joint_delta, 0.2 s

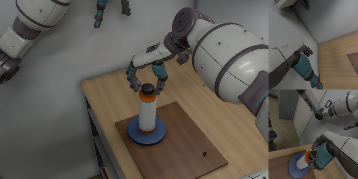R joints 116 28 -89 93 120 -68 -55, 660 77 223, 0 0 -100, -41 91 0, 47, tips 21 24 153, 30 91 154, 6 92 154. L joints 79 42 -17 106 46 -106 24, 762 347 341, 0 0 -100, -100 0 0, 119, tips 21 13 152, 30 -130 154, 6 -130 154. Torso joints 454. Camera 193 -350 767, 52 54 -66, 71 -70 -2

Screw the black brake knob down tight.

R501503499505495508514489t500508500i500493500m500493500
